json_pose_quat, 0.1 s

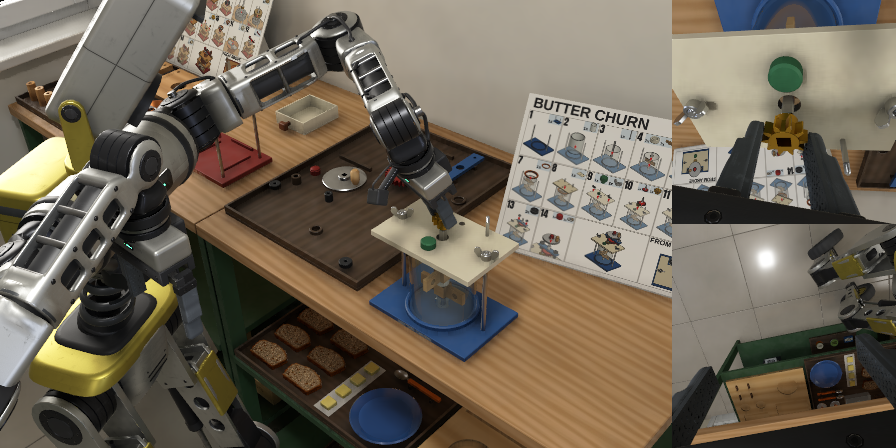R 250 -198 332, 0 0 -100, -91 41 0, 110. L 487 240 215, 26 29 -92, -74 68 0, 33. Base. Camera 756 -806 970, -33 75 -58, 93 35 -7
{"right": {"position": [0.250, -0.198, 0.332], "rotation": [0.001, 0.544, -0.839, 0.001], "gripper": 0.110}, "left": {"position": [0.487, 0.240, 0.215], "rotation": [0.183, -0.393, 0.898, 0.081], "gripper": 0.033}, "base": [0.000, 0.000, 0.000]}

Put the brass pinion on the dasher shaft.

{"right": {"position": [0.249, -0.198, 0.332]}, "left": {"position": [0.486, 0.239, 0.213], "rotation": [0.182, -0.396, 0.896, 0.081], "gripper": 0.027}}
